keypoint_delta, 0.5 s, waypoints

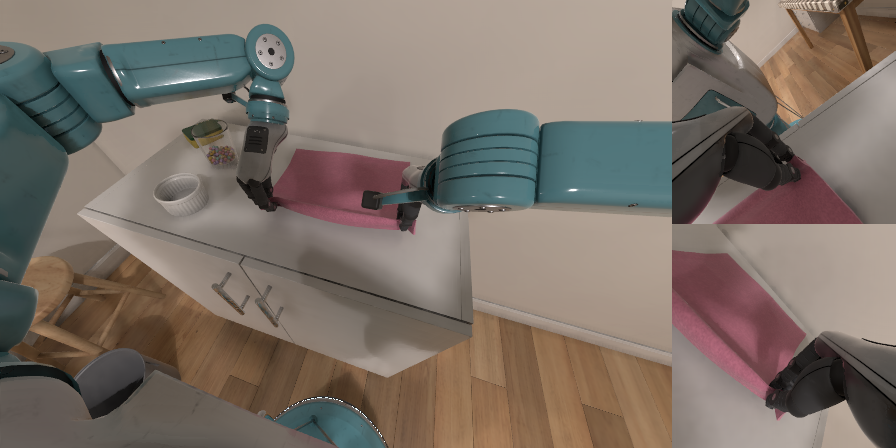R 121 314 257, 0 100 0, 15 0 99, 1, tips 15 35 126, 21 51 126, 5 51 125. L -131 313 300, 0 100 0, 15 0 99, 0, tips 15 -39 125, 21 -53 126, 2 -51 126. Camera 370, 0 79 62, 100 0 0

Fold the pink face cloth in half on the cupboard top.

R499444492501500504500500495t504536483i498478489m500490495 L497445488503498509503500509t504465483i497525488m503511494
